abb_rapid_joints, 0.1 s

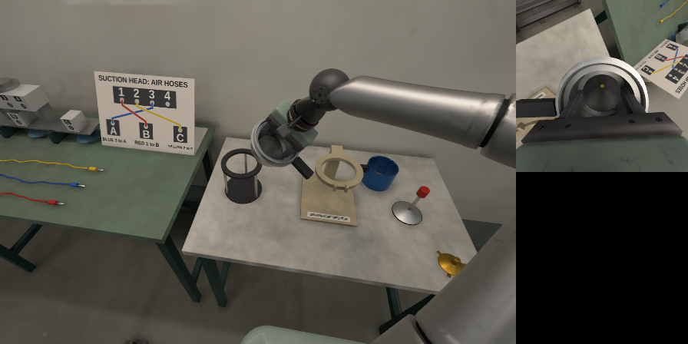R joints 51 48 96 110 -41 50 -102, 504 205 1081, 19 49 -85, 35 78 52, 68. Torso joints 494. Base. Camera 12 162 1506, 68 11 -73, 16 -99 0
MoveAbsJ [50.8,48.2,96.0,109.7,-41.2,50.4,-101.6], vmax, fine, tool0;
g_MoveTo 67.7;
Set_torso [494.2];
Set_base [0.0,0.0,0.0];

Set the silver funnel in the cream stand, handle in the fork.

MoveAbsJ [51.7,46.8,95.1,105.8,-37.7,55.1,-98.4], vmax, fine, tool0;
g_MoveTo 78.9;
Set_base [-0.1,0.0,0.0];
